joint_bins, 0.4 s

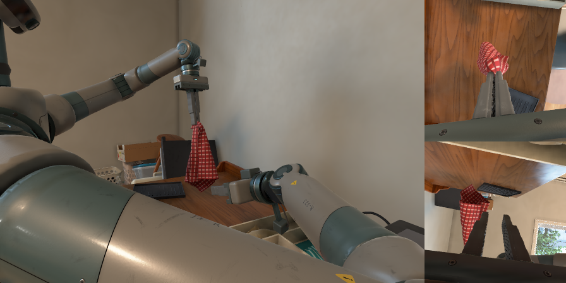R joints 73 55 -80 118 -49 35 -57, 521 -50 168, 0 94 -34, -100 0 0, 26. L joints 110 44 -80 97 112 -101 -20, 582 218 329, 3 -18 -98, -98 -19 1, 2. Torso joints 582. Base. Camera 158 -584 423, 52 84 -18, 85 -52 2

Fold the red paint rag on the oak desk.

129 128 128 128 128 128 129 52 131 127 131 137 139 129 112 0 127 128 128 128
